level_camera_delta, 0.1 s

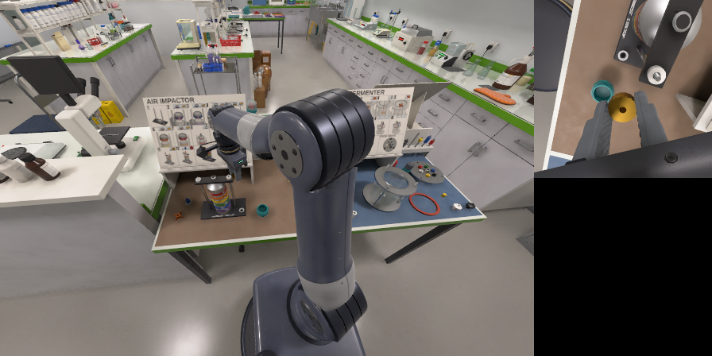R -115 481 434, 0 100 0, -66 0 75, 26. Base. Head -6 49. Camera 751, 0 75 66, 100 0 0

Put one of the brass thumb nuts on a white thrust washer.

R468498512500486500491
